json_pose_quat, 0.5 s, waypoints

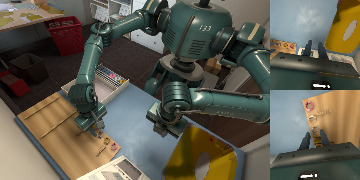R 600 -94 837, 0 17 -98, 100 0 0, 34. L 488 123 934, -9 1 -100, -1 100 1, 22. Base. Camera 728 145 1371, -57 -36 -74, -60 80 8
{"right": {"position": [0.600, -0.094, 0.837], "rotation": [0.062, -0.704, -0.705, -0.061], "gripper": 0.034}, "left": {"position": [0.488, 0.123, 0.934], "rotation": [0.044, 0.003, -0.999, -0.004], "gripper": 0.022}, "base": [0.000, 0.000, 0.000]}

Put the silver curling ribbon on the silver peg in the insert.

{"right": {"position": [0.600, -0.094, 0.831]}, "left": {"position": [0.488, 0.123, 0.928]}}
